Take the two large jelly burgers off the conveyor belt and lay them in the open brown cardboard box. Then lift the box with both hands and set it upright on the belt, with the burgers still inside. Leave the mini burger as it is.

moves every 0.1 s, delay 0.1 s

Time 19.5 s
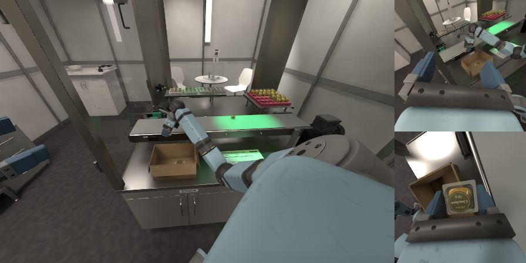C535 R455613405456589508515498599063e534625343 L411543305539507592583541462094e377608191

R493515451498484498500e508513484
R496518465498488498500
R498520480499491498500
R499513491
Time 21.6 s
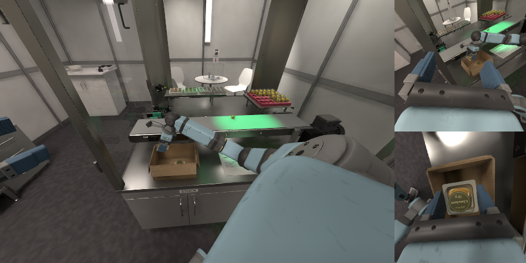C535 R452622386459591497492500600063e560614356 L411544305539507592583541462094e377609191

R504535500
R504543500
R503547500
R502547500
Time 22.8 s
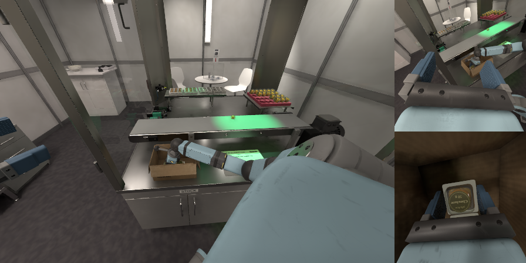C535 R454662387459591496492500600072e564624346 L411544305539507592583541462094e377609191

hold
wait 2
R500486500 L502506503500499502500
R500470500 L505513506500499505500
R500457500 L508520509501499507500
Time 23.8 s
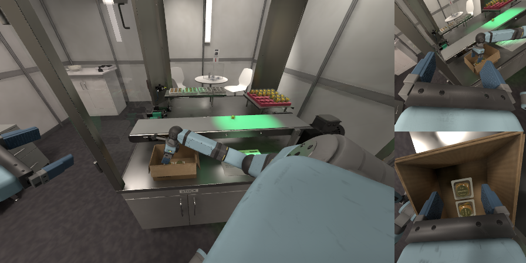C535 R454639386459591497492500600080e564618352 L415555310534511593578552465094e381613191

R500490500 L502506502e481481490
Le476473489
Le477471490
R502495500501498499497 L501505502500499502500e483478493
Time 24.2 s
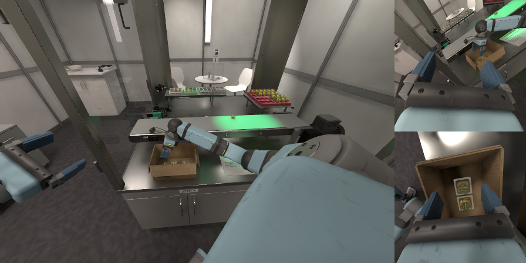C535 R454631387459591496491500600080e564616354 L417559312533512594576556467094e375606188

R507481501504494497500 L506517507500498506500e497495501
R513476502506489495500 L510526512500498509500
R516486501507486494497 L512529514501498510500
R517498501508485493497 L511530514501498510500
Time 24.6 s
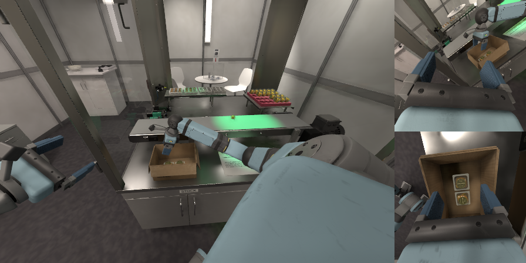C535 R457625387463593498482495598077e565612358 L419566315530514594572562468094e372603188

R517502502508484493497 L511531514500497510500
R516503503508485493497 L511530513500497510500e515516508
R517503502508485493497 L512529513501497510500e514514508
R517502502508484493497 L511530514501497510500e516515508
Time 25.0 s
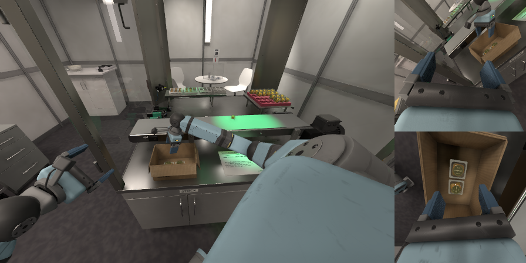C535 R465625388473596502459486590071e570606361 L424579321524517596562573472094e379611192

R517502503508485493497 L511530514501498510500
R517502503508485493497 L511530513500498510500
R517502502508485493497 L511530513500497510500
R517502502508485493497 L511530513501497510500
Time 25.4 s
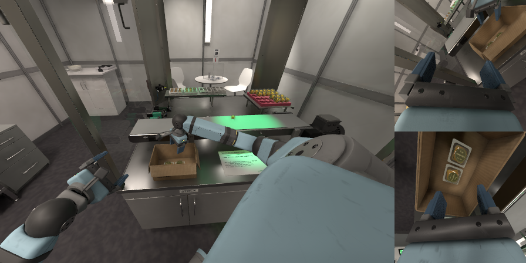C535 R472626389482598509437481576065e576601363 L429593328517519597551582475094e386617195

R516502502508485493497 L511530514501497510500e520515507
R516502502508485493497 L511529513501497510500
R517502503508485493497 L512529513501497511500
R517502503508485493497 L512529513500497510500
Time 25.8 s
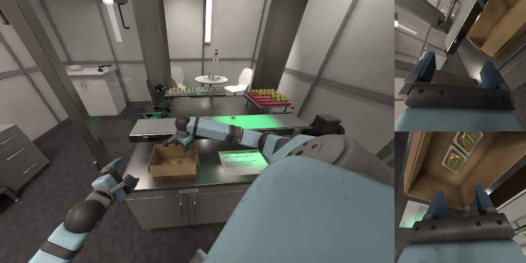C535 R480627390490598520418481554058e584594365 L435607334509520598537590478094e399627199

R516502503508485493497 L511529514500498510500
R516502502508485493497 L510530514501498510500e522512507
R516502503508485493497 L511530513501497510500e525512506
R516502503508484493500 L511529513500497510500e528512506
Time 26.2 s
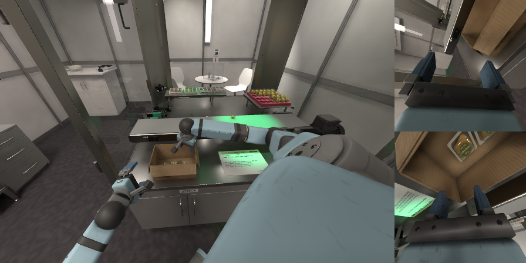C535 R487627391494596529407484534053e589589365 L439619340503520598525595480094e407631202

R516501503508485493500 L511529513500497510500e530512506
R516502502508485493500 L511529513501497510500e530512506
R516502502508485493500 L510526512501498509500
R514501502507486494500 L509522510501498508500
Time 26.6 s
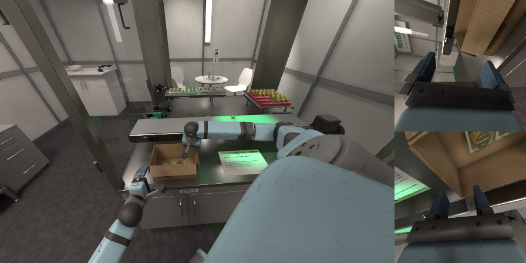C535 R494628392496592539401492510052e595583365 L444632346496519598510598482094e419636205

R511501503505489495500 L506516507500498506500
R508501502504493496500 L504511504500499503500
L502505502500500501500
hold
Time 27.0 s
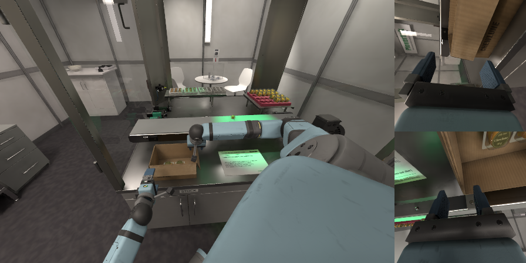C535 R499629393496588547400500492052e600577365 L447639349492517598502598483094e429639206

hold
hold
R500510500 L499503511
R500521500 L498507522
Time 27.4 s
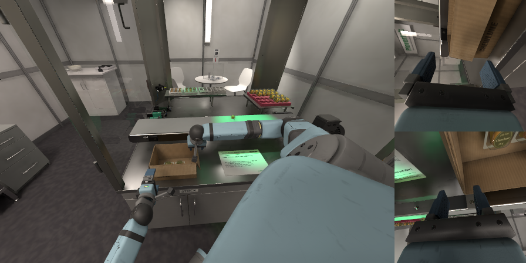C535 R499630393496588547400500492052e600578365 L447640351492517598502598483094e430638208

R500527501 L498508528
R500527500 L498508527
R500523500 L498507523e508491522
R500518500 L499506519e503491518
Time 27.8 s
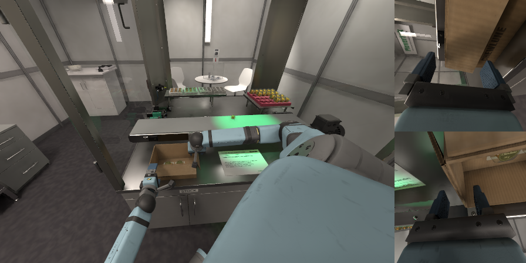C535 R499640393496588547400500492052e599582363 L446643361492517598502598483094e434636216

R500511500 L499503511e501494511
Le500498503
hold
hold
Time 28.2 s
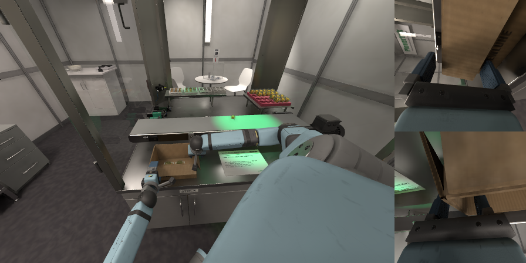C535 R499644393496588547400500492052e599584363 L446644365492517598502598483094e435633221

R500500500500500500460 L501500500500500500460
R500500500500500500460 L501500500500500500460
R500500500500500500460 L500500500500500500460
R500500500500500500478 L500500500500500500460
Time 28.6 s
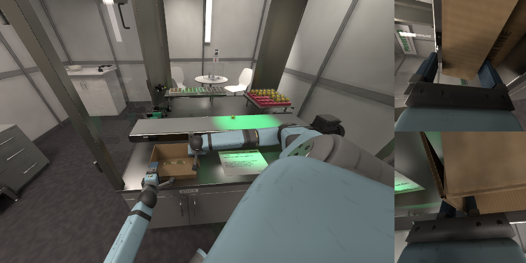C535 R499644393496588547400500492018e599584363 L446644365492517598502598483075e435634221

L500501500500500500460
L500501500500500500490
R500500500 L500500500500500500490
L500500500500500500490e489496502
Le479492504
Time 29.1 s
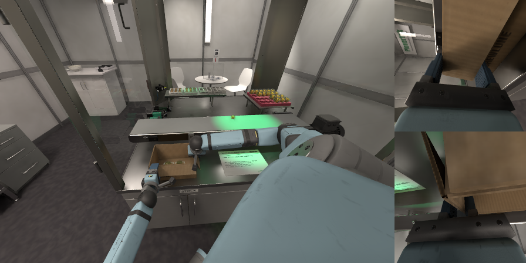C535 R499644393497588547400501492018e598584363 L446644365492517598502598483066e435633221

Le475489506
Le474487507
Le474485508
R500494500 L499495500e477486507
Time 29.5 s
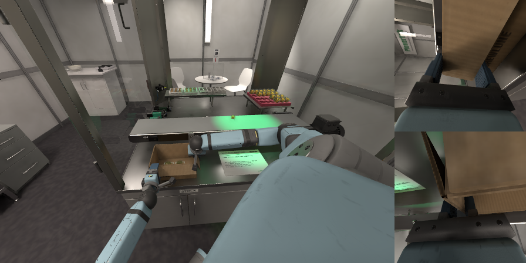C535 R499644393497588547400501492018e598584363 L446644365492517598502598483066e425629223

R500485500500499502500 L499485500500499500500e482488505
R500472501 L500473500e483488505
R499461501 L499462499500499500500e481486506
R499454501500498501500 L499455499500499500500e480483507
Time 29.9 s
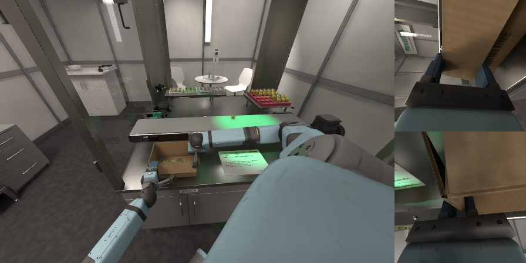C535 R499638393497588547400501491018e599581363 L446638365492517598502599483066e416623226

R499451502 L500452499500498500500e480481509
R499449502500498502500 L500450499e481480511
R499449502 L500449499500498500500e484480511
R498450503499498502500 L500450500e486478512
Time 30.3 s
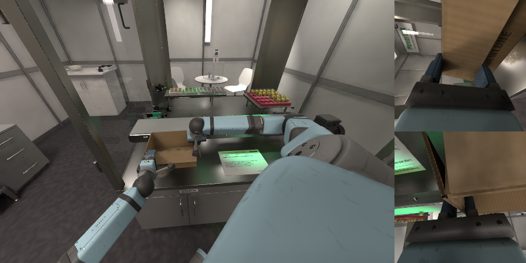C535 R499617394496588547401501489018e601573366 L446617365489517598502599483066e408615230

R497449505 L499450502500498500500e488477514
R491458515500498502500 L492459512e493477516
R482471528 L483473526500499500500e499477520
R476486539 L477487537500499500500e504478522
